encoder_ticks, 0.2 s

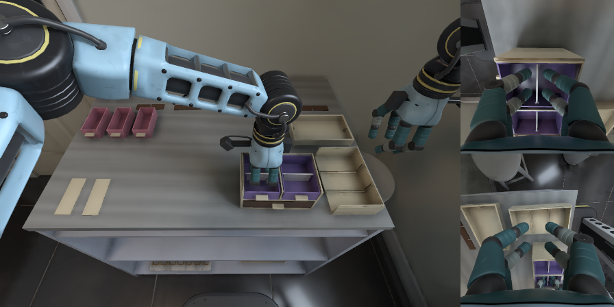R joints 86 73 -74 109 -87 102 38, 435 -338 167, 0 1 -100, -100 4 1, 24, tips 19 -20 131, 19 20 131, -19 20 131, -19 -20 131. L joints 110 -1 -113 89 -68 68 80, 403 -74 84, 0 0 -100, 100 -2 0, 17, tips 19 16 131, 19 -16 131, -19 -16 131, -19 16 131. Torso joints 626. Base. Head 0 53. Camera 128 -2 528, 60 0 -80, 0 -100 0
3028,2878,1204,3288,1061,3206,2485,24,19,-20,131,19,20,131,-19,20,131,-19,-20,131,3300,2040,758,3060,1275,2824,2960,17,19,16,131,19,-16,131,-19,-16,131,-19,16,131,626,0,0,2048,2047,2648

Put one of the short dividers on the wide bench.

3028,2878,1204,3288,1061,3206,2485,24,19,-21,131,19,21,131,-19,21,131,-19,-20,131,3300,2041,758,3060,1276,2824,2960,8,19,11,131,19,-11,131,-19,-11,131,-19,11,131,626,0,0,2048,2047,2648
